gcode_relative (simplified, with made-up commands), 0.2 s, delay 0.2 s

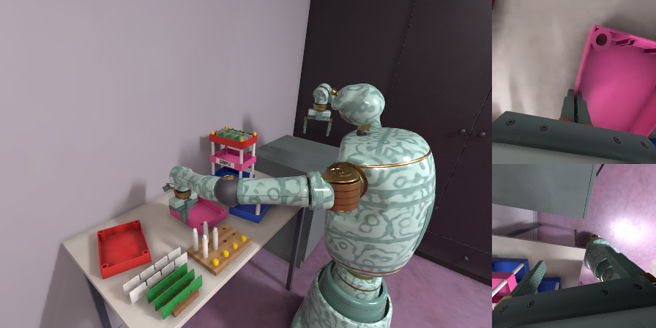R 398 -384 302, 0 0 -100, -94 -34 0, 110. L 659 329 24, 0 0 -100, -4 -100 0, 3. Base. Camera -13 863 679, 52 -75 -42, -81 -58 4

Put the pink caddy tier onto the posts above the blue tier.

T2 G91 G1 X-0.3 Y0.0 Z19.1 A-0.1 B0.1 C-0.4 S0.0
